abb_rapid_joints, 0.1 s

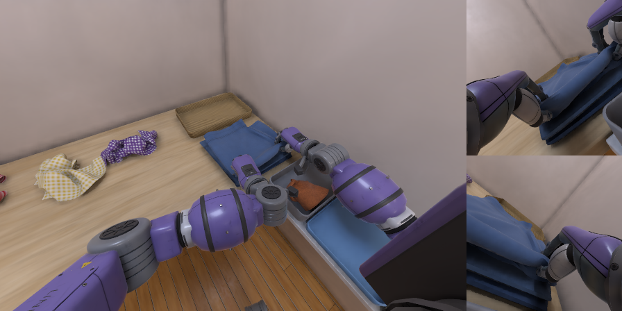R joints 15 41 4 106 30 -28 7, 526 -358 860, 51 -3 -86, 86 10 50, 5, tips 16 34 124, 23 54 126, 8 55 126, -10 43 56. L joints 70 -7 -93 87 -21 -96 92, 464 -171 859, 50 2 -87, -87 -3 -50, 4, tips 16 -35 124, 24 -55 126, 4 -53 125, -10 -43 56. Torso joints 444. Base. Head -20 49. Camera 154 -27 1326, 62 -23 -75, -34 -94 0
T_ROB_R: MoveAbsJ [14.8,41.1,3.7,106.2,30.4,-28.2,6.9], vmax, fine, tool0;
T_ROB_R: g_MoveTo 5.1;
T_ROB_R: Set_thumb [16.5,34.1,124.2];
T_ROB_R: Set_index [22.9,53.6,125.6];
T_ROB_R: Set_middle [7.8,54.9,126.2];
T_ROB_R: Set_ring [-10.0,43.3,55.6];
T_ROB_L: MoveAbsJ [70.1,-6.8,-92.9,87.0,-20.9,-96.4,92.1], vmax, fine, tool0;
T_ROB_L: g_MoveTo 3.9;
T_ROB_L: Set_thumb [16.3,-35.3,123.7];
T_ROB_L: Set_index [24.0,-55.1,125.6];
T_ROB_L: Set_middle [3.9,-53.2,125.2];
T_ROB_L: Set_ring [-10.1,-42.8,55.6];
Set_torso [444.3];
Set_base [0.0,0.0,0.0];
Set_head [-20.2,48.8];

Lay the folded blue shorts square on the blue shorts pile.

T_ROB_R: MoveAbsJ [14.4,40.4,3.8,106.5,29.8,-28.4,6.9], vmax, fine, tool0;
T_ROB_R: g_MoveTo 0.0;
T_ROB_R: Set_thumb [18.2,60.5,113.7];
T_ROB_R: Set_index [20.3,39.7,119.6];
T_ROB_R: Set_middle [5.6,41.5,118.6];
T_ROB_R: Set_ring [-9.9,42.7,55.7];
T_ROB_L: MoveAbsJ [68.7,-6.5,-92.1,87.3,-22.3,-96.2,91.3], vmax, fine, tool0;
T_ROB_L: g_MoveTo 0.0;
T_ROB_L: Set_thumb [18.2,-59.2,114.2];
T_ROB_L: Set_index [20.8,-41.1,119.8];
T_ROB_L: Set_middle [4.8,-42.0,119.1];
T_ROB_L: Set_ring [-10.0,-42.4,56.1];
